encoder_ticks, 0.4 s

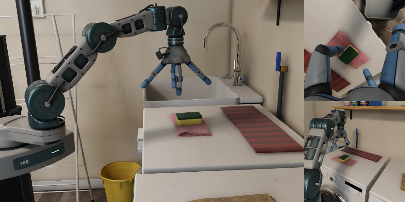R joints -22 -47 39 47 3 94 -72, 386 506 156, 0 0 -100, -75 67 0, 87, tips 0 -53 158, 124 0 138, 0 53 157, -124 0 138. Torso joints 518. Camera 1127 -386 430, -67 69 -27, 72 69 -3
1798,1511,2488,2588,2079,3114,1232,87,0,-53,158,124,0,138,0,53,157,-124,0,138,518

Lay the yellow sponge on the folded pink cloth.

done
